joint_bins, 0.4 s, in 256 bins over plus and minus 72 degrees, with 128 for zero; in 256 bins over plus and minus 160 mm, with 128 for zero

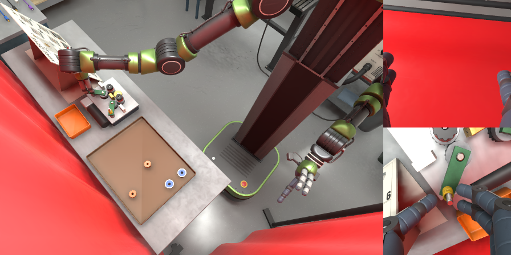R joints 41 42 55 -36 -89 -102, 522 -680 957, 3 5 -100, 51 86 6, 24, tips 0 -21 146, 12 20 147, -12 20 147. L joints -7 -55 140 -11 -32 14, 360 214 1069, 100 0 7, 7 0 -100, 126, tips 0 75 145, 12 -74 147, -12 -74 147. Torso joints 694. Base. Camera 721 22 1857, -36 -24 -90, -67 74 7

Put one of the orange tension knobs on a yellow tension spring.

118 121 147 128 117 121 68 128 128 128 128 128 128 128 128 128 128 128 128 128 128 128 255 128 128 128 128 128 128 128 128 128 128 128 128 128
